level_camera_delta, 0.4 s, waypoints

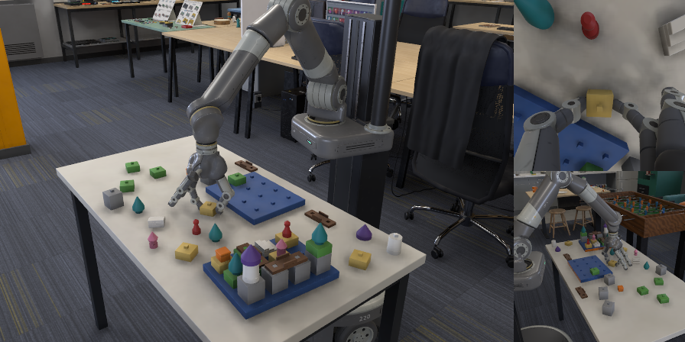R -140 660 1191, 0 100 0, -93 0 37, 39, tips 0 -32 176, 30 111 169, 0 30 178, -30 113 166. Base. Camera 684, 0 42 91, 100 0 0

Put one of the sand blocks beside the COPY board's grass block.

R500492499499500500486t500502500i500504497m500496499r500494503 B500500500
